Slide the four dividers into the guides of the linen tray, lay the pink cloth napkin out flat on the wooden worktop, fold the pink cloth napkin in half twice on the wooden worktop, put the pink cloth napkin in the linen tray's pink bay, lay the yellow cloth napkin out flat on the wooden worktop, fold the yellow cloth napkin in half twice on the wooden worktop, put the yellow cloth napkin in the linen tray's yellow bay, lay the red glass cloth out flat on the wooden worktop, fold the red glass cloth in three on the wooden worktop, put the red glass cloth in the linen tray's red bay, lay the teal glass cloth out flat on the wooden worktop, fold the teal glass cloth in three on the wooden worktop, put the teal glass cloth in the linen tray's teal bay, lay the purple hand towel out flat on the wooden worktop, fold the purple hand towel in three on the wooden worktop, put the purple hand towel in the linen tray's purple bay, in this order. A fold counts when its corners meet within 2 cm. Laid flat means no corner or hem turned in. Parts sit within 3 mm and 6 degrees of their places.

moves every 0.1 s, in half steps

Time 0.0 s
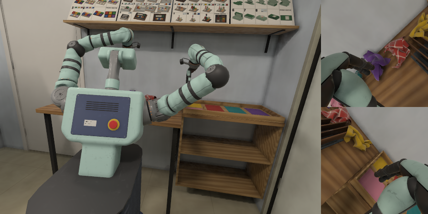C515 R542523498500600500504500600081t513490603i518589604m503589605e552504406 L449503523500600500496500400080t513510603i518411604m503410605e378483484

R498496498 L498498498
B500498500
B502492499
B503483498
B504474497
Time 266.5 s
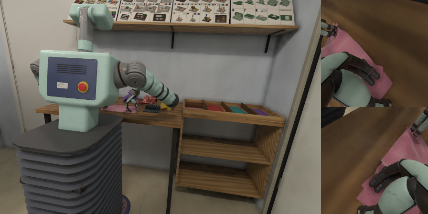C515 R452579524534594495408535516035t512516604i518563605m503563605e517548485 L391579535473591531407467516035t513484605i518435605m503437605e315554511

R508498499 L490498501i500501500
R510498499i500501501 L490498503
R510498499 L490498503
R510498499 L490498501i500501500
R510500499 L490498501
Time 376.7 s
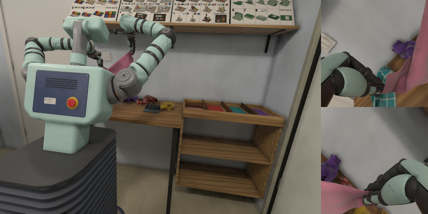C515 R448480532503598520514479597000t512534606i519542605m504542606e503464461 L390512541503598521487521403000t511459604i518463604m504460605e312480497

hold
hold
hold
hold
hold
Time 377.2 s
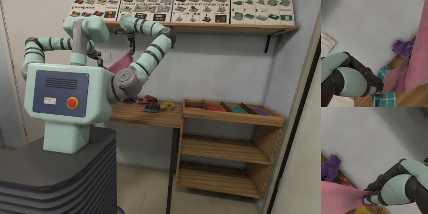C515 R448480532503598520514479597000t512534606i519542605m504542606e503464461 L390512541503598521487521403000t511459604i518463604m504460605e312480497

hold
hold
hold
hold
hold
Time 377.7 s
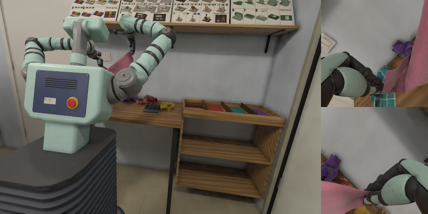C515 R448480532503598520514479597000t512534606i519542605m504542606e503464461 L390512541503598521487521403000t511459604i518463604m504460605e312480497

hold
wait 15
L511508495
L523518493t504485494i498509496
L526520495t503490496i498505498m500503498
L524518495t503497499i499501500m499502499
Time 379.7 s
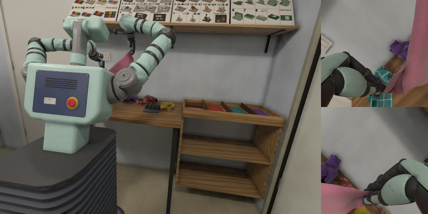C515 R448480532503598520514479597000t512534606i519542605m504542606e503464461 L394516540503598521487521403000t510459604i517462604m504459605e315481499

L518512496t503508500i501492501m500494500
L511508495t504505501i501495502m500499500
L507504495t504511501i501488502m500494500
L504502498t505509502m500498500
L500502498495504493500t506516501i501483500m500493500
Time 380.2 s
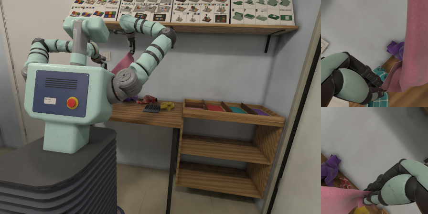C515 R448480532503598521514479597000t512534606i519542605m504542606e503464461 L398519540503598521487521403000t511466604i518454606m504454605e318481501

L496504498492506485500t504508500i500492498m500498500
L490506499489508479500t500506500i500494499m500493500
L488508499487510475500t498502500i499499501
L486510500485512474500t498506500i500495501m500490500
L486510500485512474500t498503500i500499500m500495500
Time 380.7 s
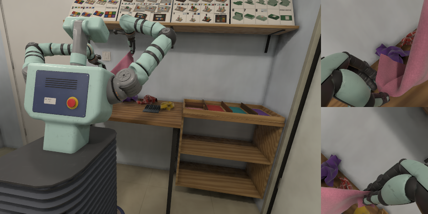C515 R448480532503598521514479597000t512534606i519542605m504542606e503464461 L396522540523597509482513402018t514476604i518444605m504446605e308488499

L488508499485510474500t499508500i500494500m500492500
L488510499485510474500t500503500i500498500m500498500
L488510499485510474500t500507500i500493500m500493500
L488510499485510472500t500502500i500498500m500498500
L490510499485510472500t500505500i500495500m500495500
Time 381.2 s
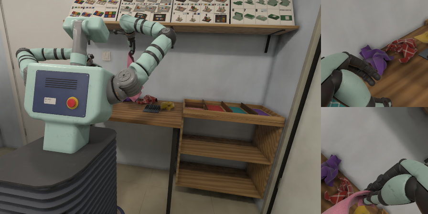C515 R448480532503598521514479597000t512534606i519542605m504542606e504464461 L393525539547588491475504403033t513484604i518437605m504437605e297497494

L492512499487510473500
L496512500489508473500i500498500m500498500
L500516498488504471500
L505518495488500469500
L509518495490496469500
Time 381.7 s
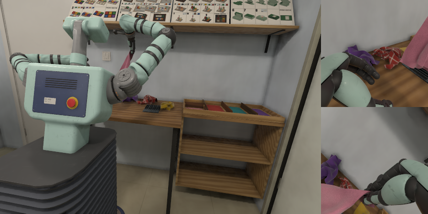C515 R448480532503598520514479597000t512534606i519542605m504542606e503464461 L393528539566572480470501405039t513487604i518435605m504435605e291504490

L512520497492496471500
L515520494492496471500
L515522494490496469500
L516522496490496469500
L514520496492494469500
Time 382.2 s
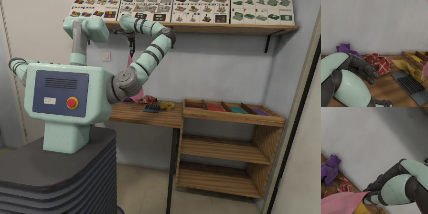C515 R448480532503598520514479597000t512534606i519542605m504542606e503464461 L397534539584548477474501404039t513487604i518435605m504435605e289511490

L514518496492494471500
L513516494493498477500
L511512495496498482500
L505506495497498490500
L502500498
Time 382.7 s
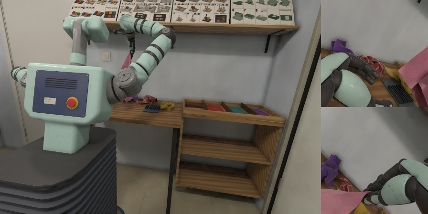C515 R448480532503598520514479597000t512534606i519542605m504542606e503464461 L400538538594527478477500403039t513487604i518435605m504435605e289523491

hold
hold
hold
hold
hold
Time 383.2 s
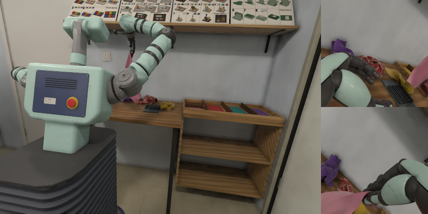C515 R448480532503598520514479597000t512534606i519542605m504542606e503464461 L400538538594527478477500403039t513487604i518435605m504435605e289523491

L503498496
hold
hold
hold
hold
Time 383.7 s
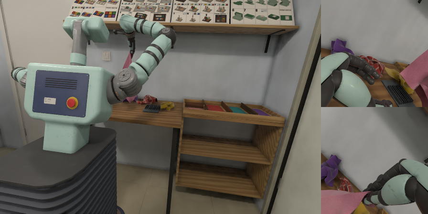C515 R448480532503598520514479597000t512534606i519542605m504542606e503464461 L400538538594527478477500403039t513487604i518435605m504435605e289523491

hold
hold
hold
hold
hold
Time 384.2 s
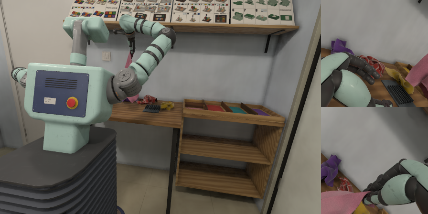C515 R448480532503598520514479597000t512534606i519542605m504542606e503464461 L400538538594527478477500403039t513487604i518435605m504435605e289523491

hold
hold
hold
hold
hold
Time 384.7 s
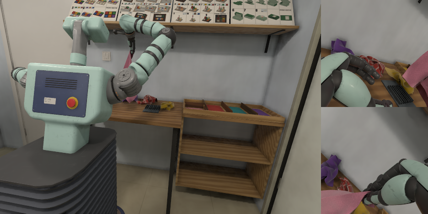C515 R448480532503598520514479597000t512534606i519542605m504542606e503464461 L400538538594527478477500403039t513487604i518435605m504435605e289523491

hold
hold
hold
hold
hold
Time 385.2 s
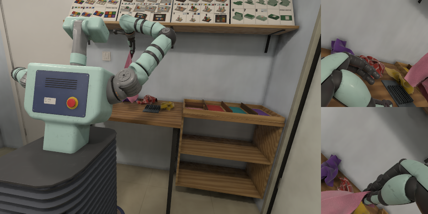C515 R448480532503598520514479597000t512534606i519542605m504542606e503464461 L400538538594527478477500403039t513487604i518435605m504435605e289523491

hold
hold
hold
hold
hold
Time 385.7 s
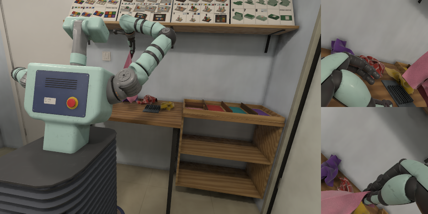C515 R448480532503598520514479597000t512534606i519542605m504542606e503464461 L400538538594527478477500403039t513487604i518435605m504435605e289523491

hold
hold
hold
hold
R500498500500504502500 L505496493502496498500
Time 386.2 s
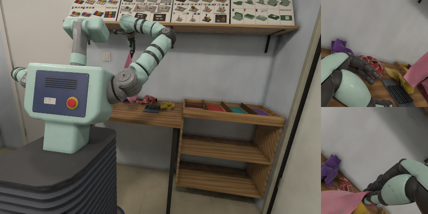C515 R448480532503598520514479597000t512534606i519542605m504542606e503464461 L400538538594527478477500403039t513487604i518435605m504435605e289523491

R498498504500510504500 L507494493502490498500
R497496508501518506500 L507490495502484496500
R497496510501522508500e482498516 L509486495501480494500t500499500
R497498512503524510500e482500518 L510486497501476492500m500501500
R499500512503524510500 L510488497501476492500
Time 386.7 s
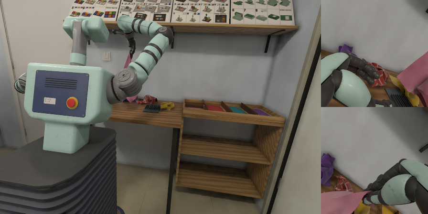C515 R447480535500598521531480593000t512534606i519542605m504542606e500463463 L402536538597523493492501400038t513486604i518435605m504435605e291542490

R499498512503524508500 L512488497501476494500i500501500
R499496512503524508500 L511488495501478494500i499500500
R499498512501524508500 L511488495501478494500t500495500i500502500m500502500
R499498512501524510500e476498517 L513486494501476494500t500499500i500499500m500501500
R499498512503524510500e478500517 L513486494501476494500t500496500i500503500m500502500e552554512
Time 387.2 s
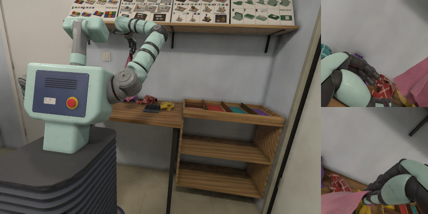C515 R447480540497597523553483583000t513534606i519542605m504541606e493461465 L405533538597517515515502401034t513483604i518436605m504437605e301558493

R499498510503524508500 L513488494501478494500t500501500i500500501m500501500e561562507
R499496510503524508500 L513488494501478494500i500501500m499500500e571566502
R497496512503524508500 L511486495501478494500t500501500i500501500m499500500e578564499
R499498512501524508500 L512488497501478494500m500499500e584560496
R501498510501522508500 L512490497502478496500m501500500e586554492
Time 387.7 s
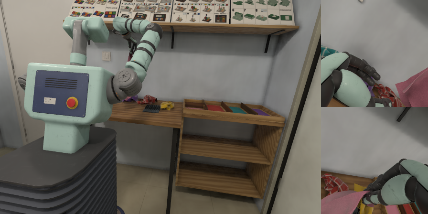C515 R446480544495597525572486568000t513534606i519542605m504541606e486459467 L408531538593511535535501406034t513484604i518438605m503437605e320575493

R501498508503518508500 L512490497502480496500e573540489
R498496504503514506500 L509490495502486496500e553526490
R500496500 L505494495500494498500e528514495
R500496498502502500500
hold
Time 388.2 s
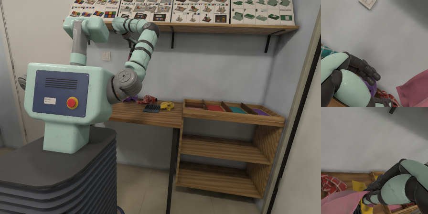C515 R446480546493596527579489560000t513534606i519542605m504541606e482458468 L409529538589509545545500411034t513484604i518438605m504437605e332581491

R500498498 L500496498
hold
hold
hold
hold
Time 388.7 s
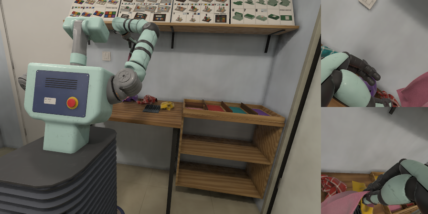C515 R446480546494596527579488560000t513534606i519542605m504541606e482458468 L409529538589509545545500411034t513484604i518438605m504437605e332581491

hold
hold
hold
hold
hold
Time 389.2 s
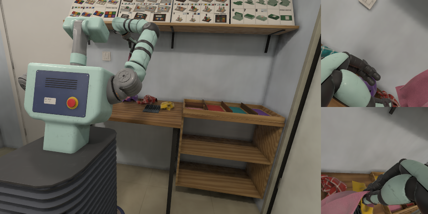C515 R446480546494596527579488560000t513534606i519542605m504541606e482458468 L409529538589509545545500411034t513484604i518438605m504437605e332581491

hold
hold
hold
hold
hold
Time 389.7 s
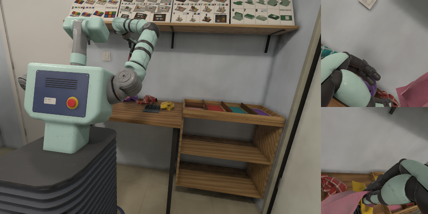C515 R446480546494596527579488560000t513534606i519542605m504541606e482458468 L409529538589509545545500411034t513484604i518438605m504437605e332581491

hold
hold
hold
hold
hold
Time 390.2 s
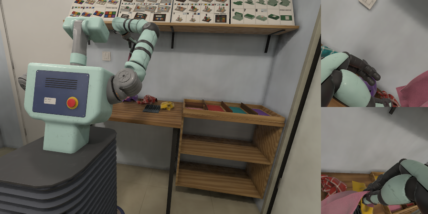C515 R446480546494596527579488560000t513534606i519542605m504541606e482458468 L409529538589509545545500411034t513484604i518438605m504437605e332581491

hold
hold
hold
hold
hold
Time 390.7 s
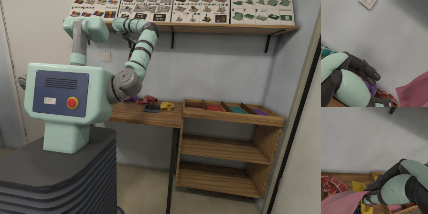C515 R446480546494596527579488560000t513534606i519542605m504541606e482458468 L409529538589509545545500411034t513484604i518438605m504437605e332581491

hold
hold
hold
hold
hold
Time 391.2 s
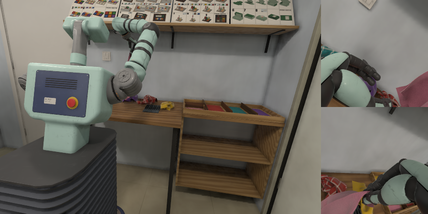C515 R446480546494596527579488560000t513534606i519542605m504541606e482458468 L409529538589509545545500411034t513484604i518438605m504437605e332581491

hold
hold
hold
hold
hold
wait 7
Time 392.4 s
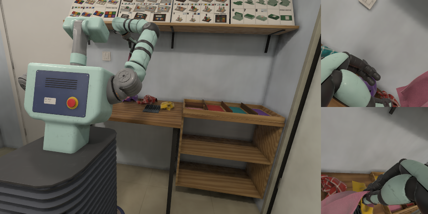C515 R446480546494596527579488560000t513534606i519542605m504541606e482458468 L409529538589509545545500411034t513484604i518438605m504437605e332581491

hold
hold
hold
hold
hold
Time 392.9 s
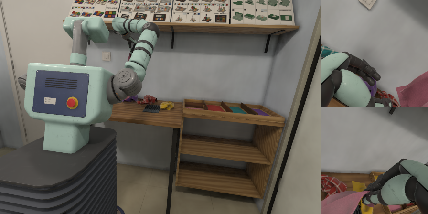C515 R446480546494596527579488560000t513534606i519542605m504541606e482458468 L409529538589509545545500411034t513484604i518438605m504437605e332581491

hold
hold
hold
hold
hold
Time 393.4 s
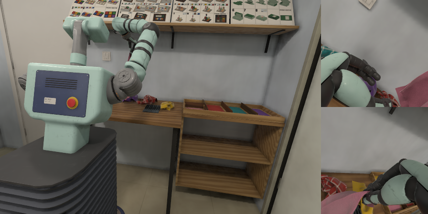C515 R446480546494596527579488560000t513534606i519542605m504541606e482458468 L409529538589509545545500411034t513484604i518438605m504437605e332581491

hold
hold
hold
hold
hold
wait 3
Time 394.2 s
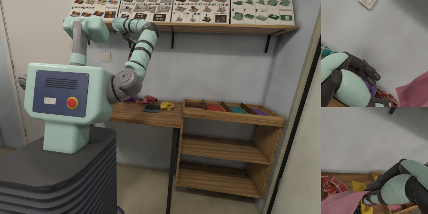C515 R446480546494596527579488560000t513534606i519542605m504541606e482458468 L409529538589509545545500411034t513484604i518438605m504437605e332581491

hold
hold
Le492494503
Le470472520
Le450448534
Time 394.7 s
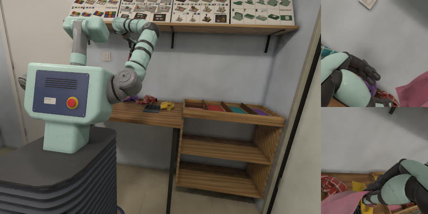C515 R446480546494596527579488560000t513534606i519542605m504541606e482458468 L409529538589509545545500411034t513484604i518438605m504437605e330579493

Le444436539
Le446428537
Le459438529
hold
hold
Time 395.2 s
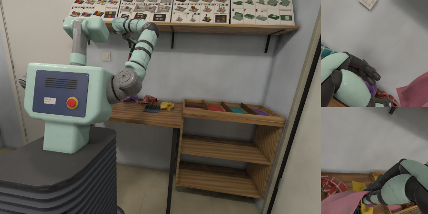C515 R446480546494596527579488560000t513534606i519542605m504541606e483458468 L409529538589509545545500411034t513484604i518438605m504437605e319564501

hold
hold
L507494505500500502500
L512490513498500504500e517498508
L516490518497502508500e527504509
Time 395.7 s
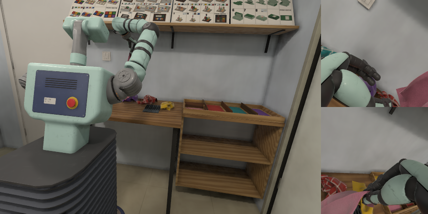C515 R446480546494596527579488560000t513534606i519542605m504541606e482458468 L410529540589510545545500411034t513484604i518438605m504437605e321564502

L519488520495502511500e533506510
L521488524495502511500e538506512
L521486526495504509500e539504509
L521486524495504511500e539504509
L521486522495502511500e541502509
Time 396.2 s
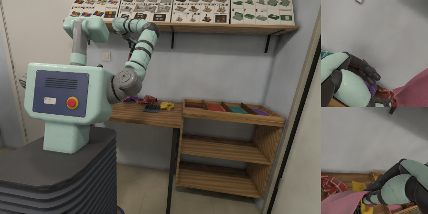C515 R446480546494596527579488560000t513534606i519542605m504541606e482458468 L416526547589521541542500409034t513484604i518438605m504437605e331565504

L523488521495502511500e541500509
L524492519497502508500e534494512
L526496517
L528500515498500502500
L529504511
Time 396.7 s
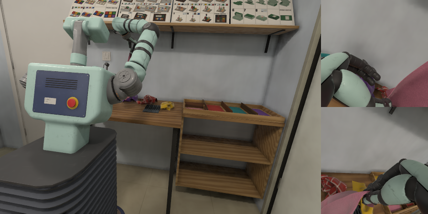C515 R446480546494596527579488560000t513534606i519542605m504541606e482458468 L422526552588528539540500409034t513484604i518438605m504437605e340564507

L531506508
L529506511
L527506509
L521504508
L517504504
